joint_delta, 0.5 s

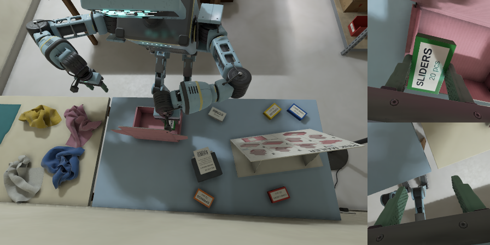R joints 143 60 -94 123 105 -96 64, 423 -264 150, 0 0 -100, 0 -100 0, 70. L joints 132 32 -89 98 98 -95 73, 523 134 123, 0 1 -100, 11 -99 -1, 50. Torso joints 305. Base. Camera 810 310 980, -32 -12 -94, -19 98 -6

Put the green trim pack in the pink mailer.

R500501500500500500499500 L503454496476504505514491
